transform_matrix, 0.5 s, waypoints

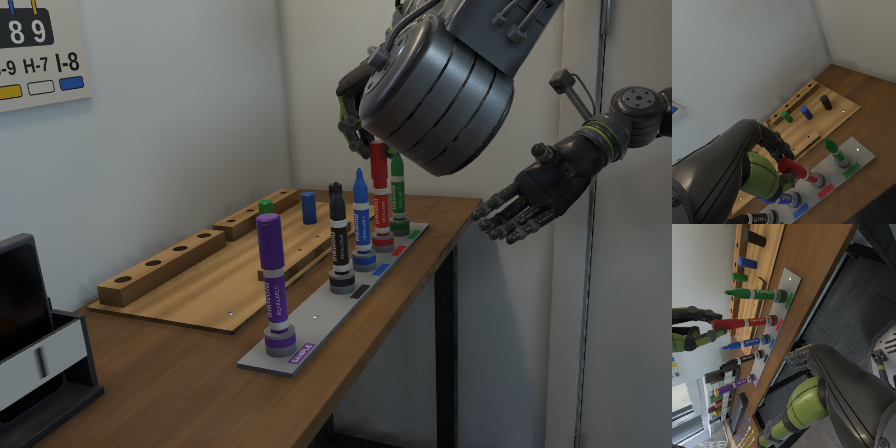R 233 114 843, -6 100 8, 61 10 -79, 96, tips 15 -12 123, 21 106 124, 4 106 125, -13 107 122, -28 104 102. L 388 179 888, 2 -3 -100, -97 -24 -1, 14, tips 16 -30 124, 24 -59 125, 6 -59 125, -10 -43 56, -22 -42 51. Camera -161 775 1045, 70 -65 -30, -70 -71 -6
right matrix: 0.791 0.609 -0.059 0.233 -0.001 0.097 0.995 0.114 0.612 -0.787 0.077 0.843; gripper: 0.096; thumb: 0.015 -0.012 0.123; index: 0.021 0.106 0.124; middle: 0.004 0.106 0.125; ring: -0.013 0.107 0.122; little: -0.028 0.104 0.102
left matrix: 0.235 -0.972 0.020 0.388 -0.971 -0.236 -0.026 0.179 0.030 -0.014 -0.999 0.888; gripper: 0.014; thumb: 0.016 -0.030 0.124; index: 0.024 -0.059 0.125; middle: 0.006 -0.059 0.125; ring: -0.010 -0.043 0.056; little: -0.022 -0.042 0.051

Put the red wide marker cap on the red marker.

right matrix: 0.791 0.609 -0.059 0.233 0.000 0.097 0.995 0.114 0.612 -0.787 0.077 0.843
left matrix: 0.235 -0.972 0.021 0.388 -0.971 -0.236 -0.027 0.179 0.031 -0.014 -0.999 0.881; gripper: 0.000; thumb: 0.017 -0.047 0.119; index: 0.022 -0.050 0.123; middle: 0.006 -0.051 0.122; ring: -0.010 -0.042 0.056
